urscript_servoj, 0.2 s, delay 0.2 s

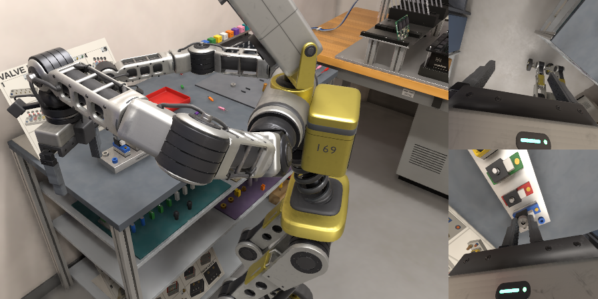R joints 89 2 -90 43 -91 89 169, 576 -35 95, 0 0 -100, -79 61 0, 20. L joints -14 124 28 95 124 -96 20, 384 383 317, 0 0 -100, 0 -100 0, 110. Torso joints 383. Base. Camera -65 878 805, 24 -77 -59, -95 -30 1
servoj([1.5485, 0.0269, -1.5772, 0.7526, -1.5835, 1.5520, 2.9503]) # right
rq_move(209) # right
servoj([-0.2496, 2.1696, 0.4882, 1.6555, 2.1658, -1.6811, 0.3431]) # left
rq_move(0) # left
set_torso([0.383])
set_base([0.000, 0.000, 0.0000])

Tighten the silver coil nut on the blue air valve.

servoj([1.5473, 0.0281, -1.5777, 0.7551, -1.5839, 1.5505, 2.9548]) # right
rq_move(174) # right
